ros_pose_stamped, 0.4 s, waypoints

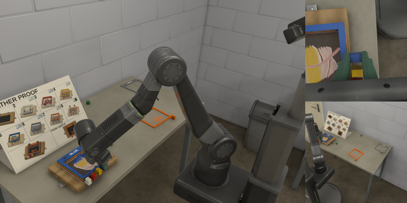R 415 298 68, 1 -33 -94, -100 1 -1, 19. Base. Camera -179 876 863, 47 -72 -51, -82 -57 6
pose: {position: {x: 0.4152, y: 0.2978, z: 0.0679}, orientation: {x: 0.694, y: -0.701, z: 0.120, w: 0.115}}
gripper: {position: 0.0190}
base: {forward: 0.0000, left: 0.0000, turn_left: 0.000}

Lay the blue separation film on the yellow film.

pose: {position: {x: 0.4142, y: 0.2979, z: 0.0671}, orientation: {x: 0.694, y: -0.701, z: 0.120, w: 0.115}}
gripper: {position: 0.0340}
base: {forward: 0.0000, left: 0.0001, turn_left: 0.000}
